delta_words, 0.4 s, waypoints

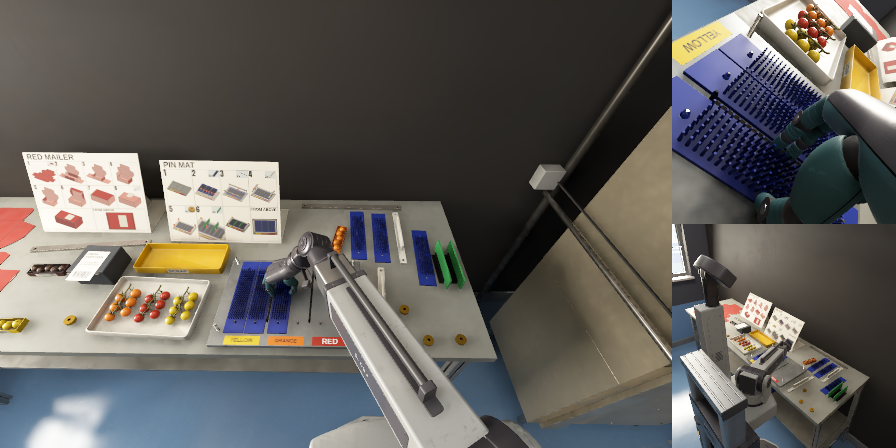R -167 783 471, 0 100 0, -100 0 1, 42, tips 15 17 122, 24 74 123, 6 74 123, -8 28 64, -17 31 56. Base. Head 1 46. Camera 832, 0 72 70, 100 0 0

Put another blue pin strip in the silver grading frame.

R right 1 tipright 1 open 6t500497500i500502500m500502500r500500499l500500500 B500499500 E500500
